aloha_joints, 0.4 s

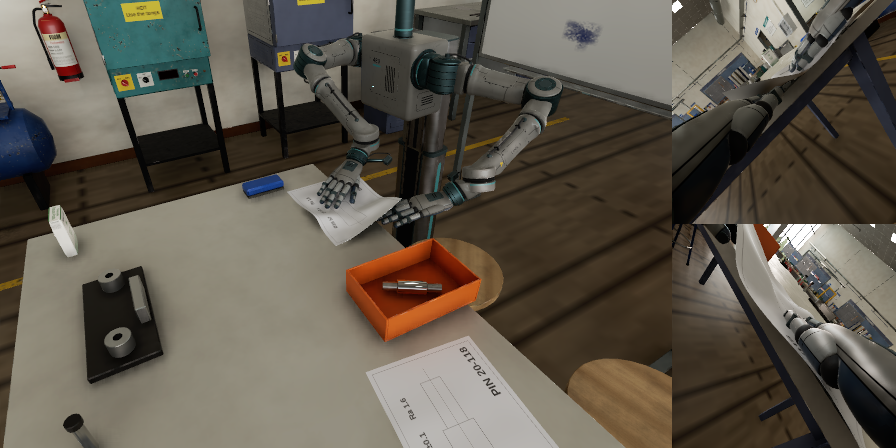R joints 97 -12 61 87 16 70 -100, 495 245 836, 32 6 -95, 84 45 31, 26, tips 55 104 74, 27 140 92, 4 149 97, -17 142 93, -40 120 81. L joints 93 113 65 107 -29 -34 -65, 431 447 842, 31 -16 -94, -84 41 -35, 26, tips 56 -104 74, 27 -141 91, 4 -150 97, -17 -142 92, -40 -120 81. Torso joints 773. Camera 1102 1032 1492, -48 -65 -59, -80 60 -2
[1.621, 1.978, 1.131, 1.875, -0.502, -0.601, -1.141, 0.28, 0.056, -0.104, 0.074, 0.027, -0.141, 0.091, 0.004, -0.150, 0.097, -0.017, -0.142, 0.092, -0.040, -0.120, 0.081, 1.694, -0.208, 1.072, 1.514, 0.276, 1.225, -1.738, 0.28, 0.055, 0.104, 0.074, 0.027, 0.140, 0.092, 0.004, 0.149, 0.097, -0.017, 0.142, 0.093, -0.040, 0.120, 0.081, 0.773]

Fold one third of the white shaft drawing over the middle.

[1.644, 1.858, 1.113, 1.796, -0.491, -0.561, -1.125, 0.28, 0.056, -0.104, 0.074, 0.027, -0.141, 0.091, 0.003, -0.150, 0.097, -0.018, -0.143, 0.092, -0.040, -0.120, 0.081, 1.687, -0.212, 1.075, 1.498, 0.311, 1.214, -1.764, 0.11, 0.055, 0.104, 0.074, 0.027, 0.131, 0.102, 0.004, 0.149, 0.098, -0.018, 0.141, 0.093, -0.040, 0.120, 0.081, 0.773]
